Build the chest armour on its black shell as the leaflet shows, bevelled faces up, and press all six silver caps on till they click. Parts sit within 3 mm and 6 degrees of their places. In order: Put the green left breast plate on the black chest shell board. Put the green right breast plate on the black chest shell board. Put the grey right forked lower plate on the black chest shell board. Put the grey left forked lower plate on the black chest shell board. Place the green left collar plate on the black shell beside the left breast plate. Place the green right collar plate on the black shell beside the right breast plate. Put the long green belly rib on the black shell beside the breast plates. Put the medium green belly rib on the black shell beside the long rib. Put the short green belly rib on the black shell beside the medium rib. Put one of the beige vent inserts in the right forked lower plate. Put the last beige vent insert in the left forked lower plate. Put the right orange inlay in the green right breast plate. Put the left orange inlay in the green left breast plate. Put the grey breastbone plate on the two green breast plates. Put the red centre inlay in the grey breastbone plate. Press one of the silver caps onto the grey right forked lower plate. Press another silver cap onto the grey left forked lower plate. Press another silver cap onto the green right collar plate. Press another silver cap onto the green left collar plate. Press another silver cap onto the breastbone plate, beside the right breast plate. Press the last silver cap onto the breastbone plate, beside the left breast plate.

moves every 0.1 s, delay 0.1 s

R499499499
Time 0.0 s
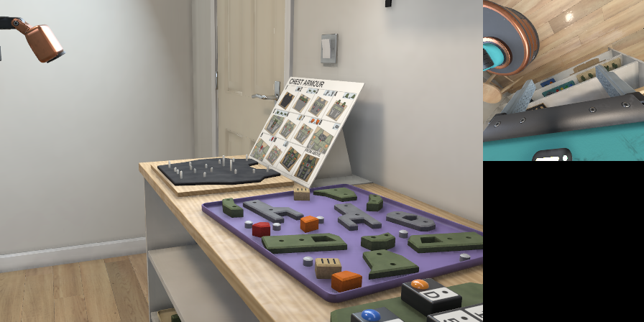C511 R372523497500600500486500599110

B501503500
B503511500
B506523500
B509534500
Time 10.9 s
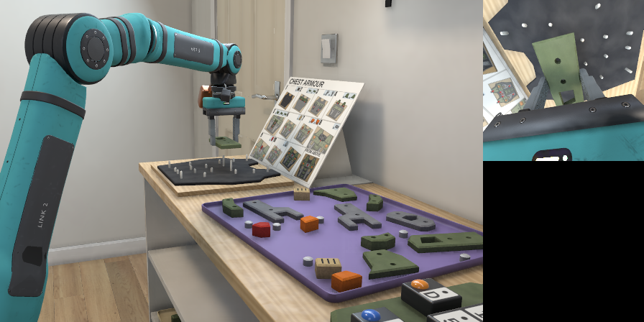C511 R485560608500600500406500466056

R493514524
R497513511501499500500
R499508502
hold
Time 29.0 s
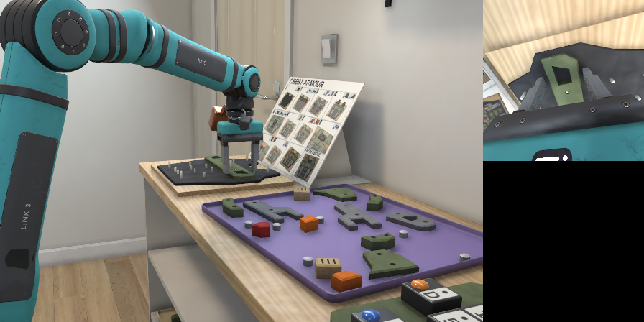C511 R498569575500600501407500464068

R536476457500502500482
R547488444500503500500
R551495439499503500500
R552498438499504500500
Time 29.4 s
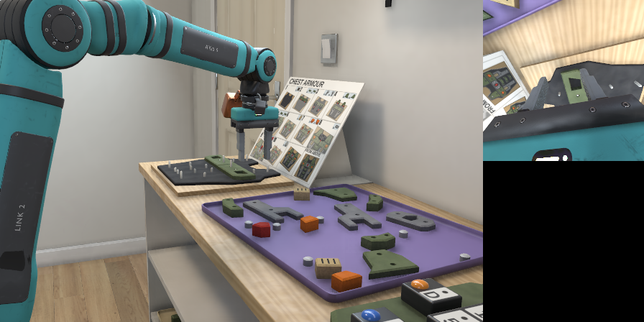C511 R511562560499600502406500466050

R552499438499504499500
R552499438499504499500
R552499437499504499500
R552499437499505499500
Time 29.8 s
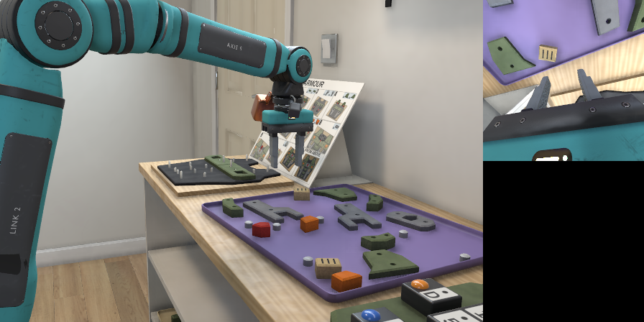C511 R530562538499600502404500471050

R552500438499505499500
R550502440
R547506444499503500500
R538514455
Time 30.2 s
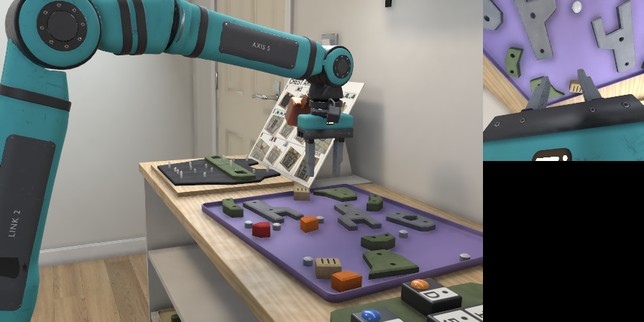C511 R548562517500600501403500475050

R527521467
R515523481
R507519490499500499500
R502511496
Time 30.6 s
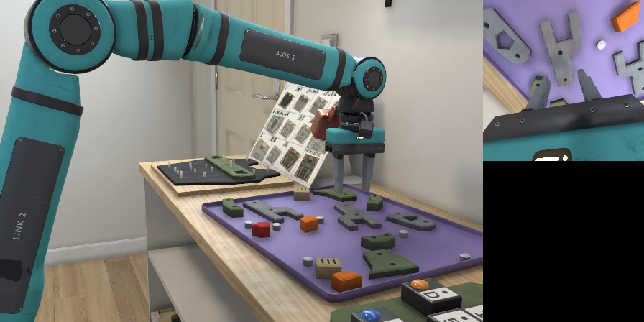C511 R557569506499600501403499477050

R500504499
hold
hold
R499499499
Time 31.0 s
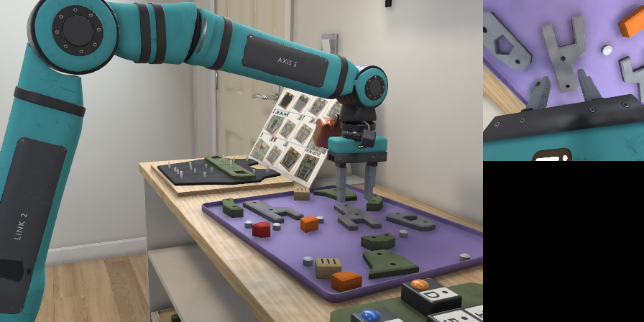C511 R558572506500600500403500477050

hold
R499503500
R499507501
R499513501
R500517500
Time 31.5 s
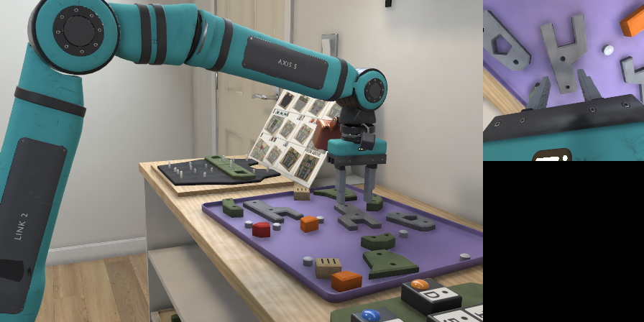C511 R557574507500600500403500477050

R500516500
R500513500
R499507499
R499503499500500500478
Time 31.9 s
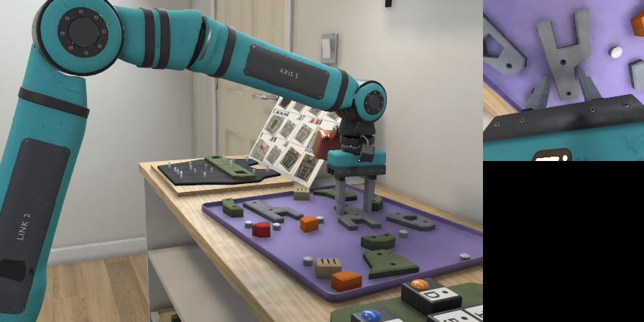C511 R558579507500600500403500477050

R499500499
hold
hold
hold
R499493499
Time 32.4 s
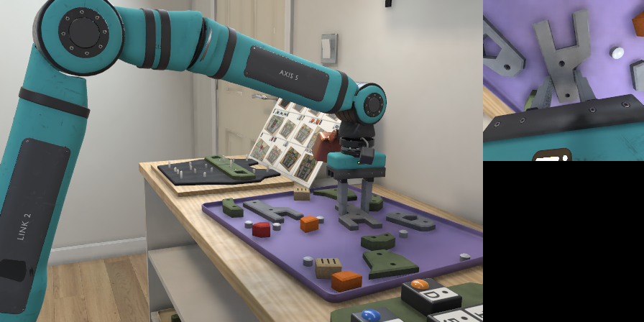C511 R558580507500600500403500477039

R499484499
R497471500
R493460503500499500500
R480457514500495500500
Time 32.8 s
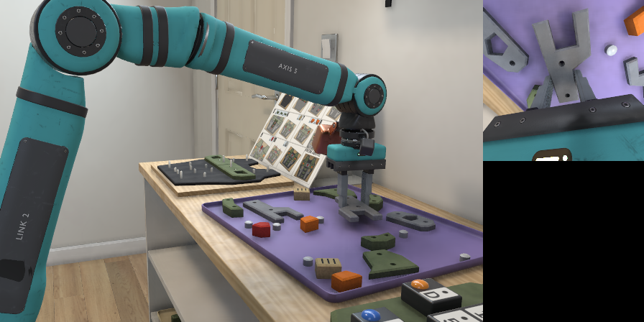C511 R557572507500600500403500477039

R464461526500489500500
R450473536500479500500
R442485542500471500500
R438494545501464500500
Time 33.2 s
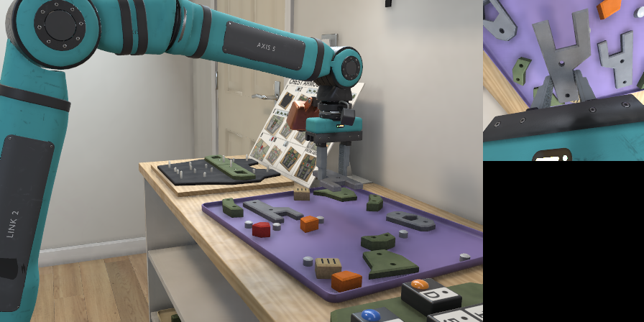C511 R542561518501600499410500456039

R437498546501460501500
R437499545501458501500
R437499545500457501500
R437499545500457501500
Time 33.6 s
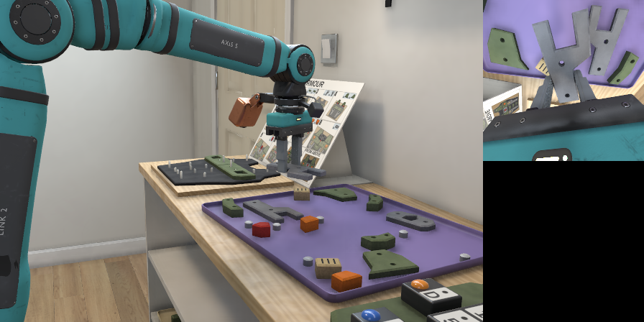C511 R520561535501600500442500418039

R437499546500457501500
R437499546501457501500
R437499546501457501500
R437499546500459501500
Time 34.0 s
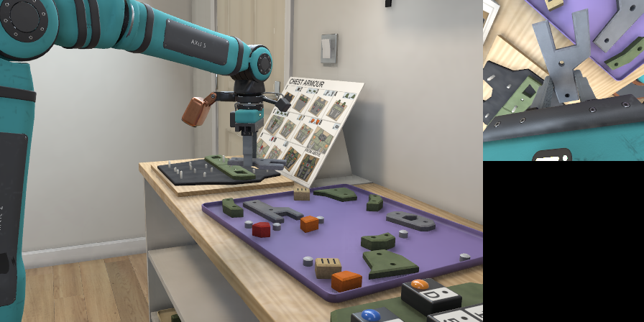C511 R498561551501600500491500400039

R438500546500463501500
R441501543500470501500
R445504540501478501500
R454508532501487500500
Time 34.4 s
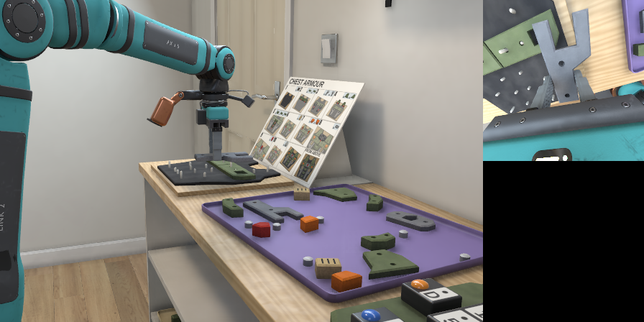C511 R478562567500600500530499405039

R465514525501493500500
R478516515
R489515507
R496510501
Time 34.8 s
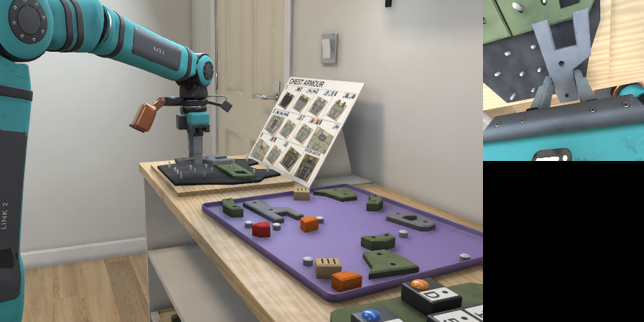C511 R468567574500600500535500407039

R499504499
hold
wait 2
R499500499
R498500498
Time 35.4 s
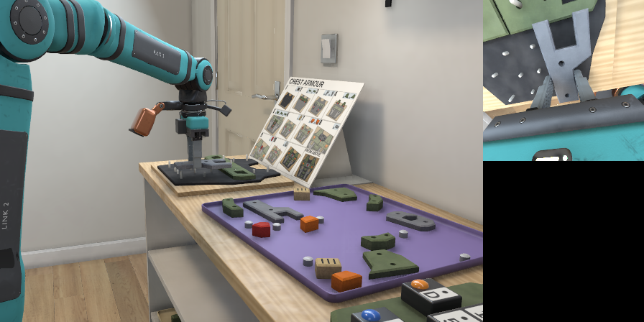C511 R468568574500600500535500407039

R497501498500499500500
R496501497
R497502498
R498503498
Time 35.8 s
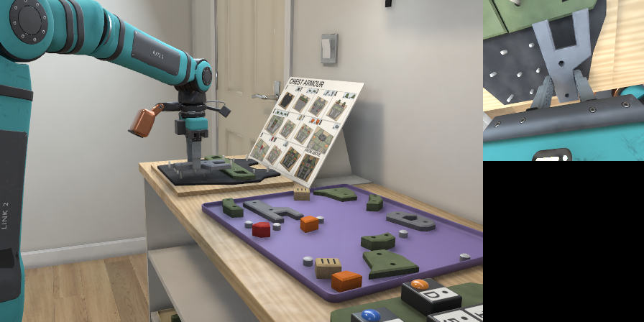C511 R467569573500600500536500407039

R499504499
R499505499
R500505499
R500505499
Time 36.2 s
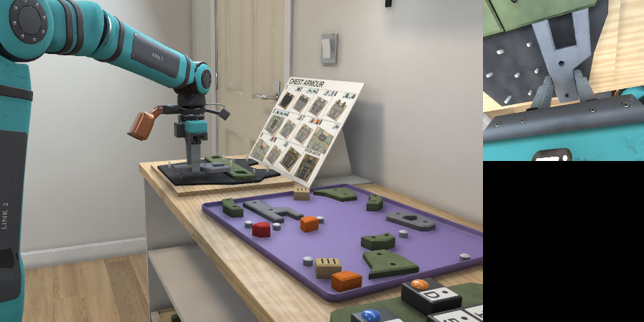C511 R467571573500600500536500407039

R500505499
R499505500
R499505500
R499505499
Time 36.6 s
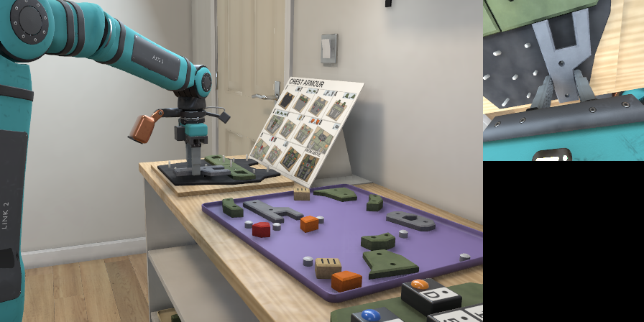C511 R467573573500600500536500407039

R499506499
R499508499
hold
R499501499
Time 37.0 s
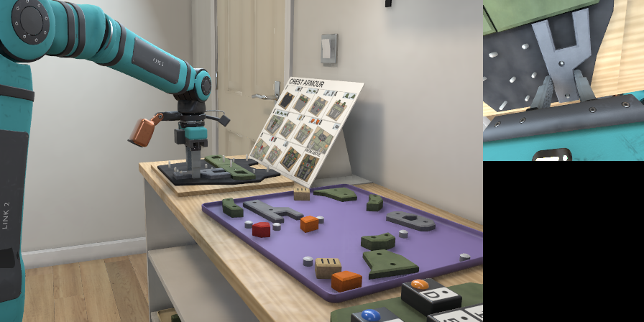C511 R467575573500600500536500407039

hold
hold
R499499499
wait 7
R499499499500500500514
R499499499500500500512
R499497499
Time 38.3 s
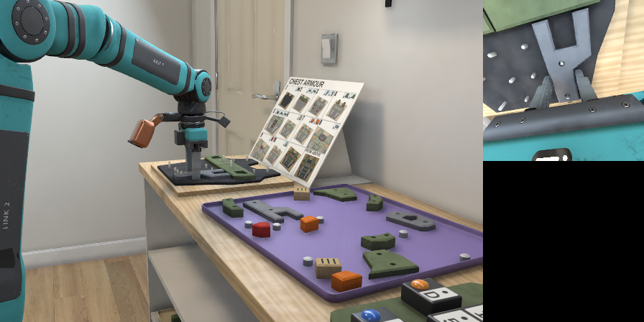C511 R467575573500600500536500407053

R500491499
R500484499
R503473495
R508464487500503500500
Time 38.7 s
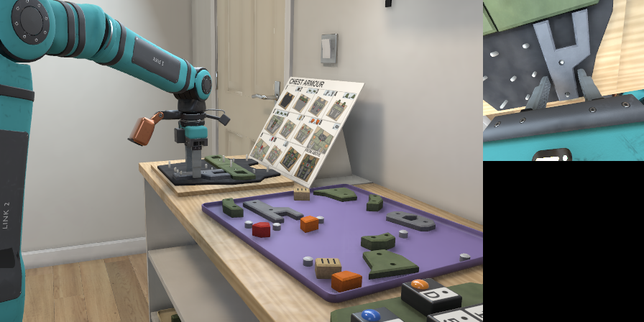C511 R467572573500600500536500407051

R520466470500511500500
R532476454500522500503
R541488442500536500500
R544495437500546500496
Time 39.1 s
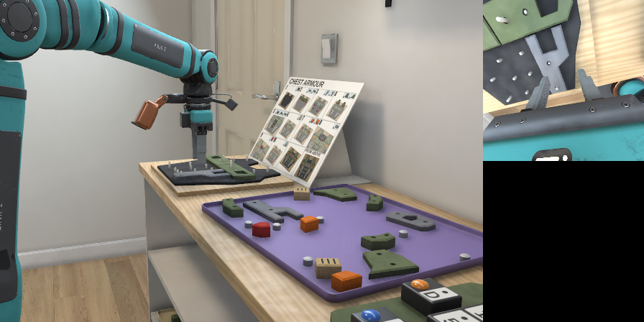C511 R475562562500600500520500402054

R544497435500553499500
R544499435500555499500
R545499435499555499500
R545500436499554500500
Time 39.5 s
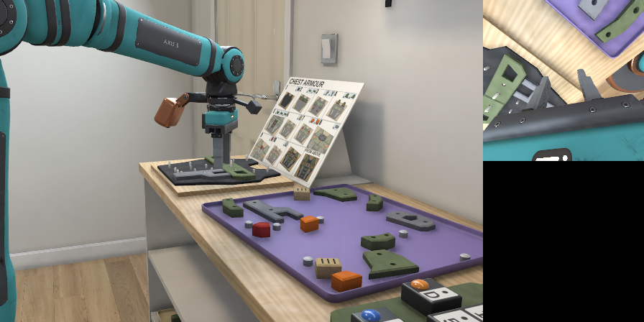C511 R491562540500600501458500409050

R543502439499547500500
R539507444500538499500
R530515455500525499500
R521521468499515499500
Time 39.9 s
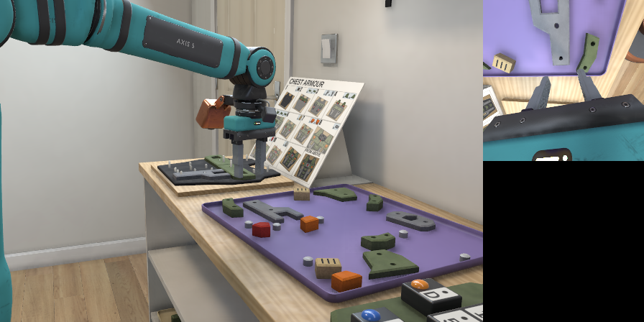C511 R506564519499600501417500444050

R512522482
R505518491499502499500
R501510497
R499504499
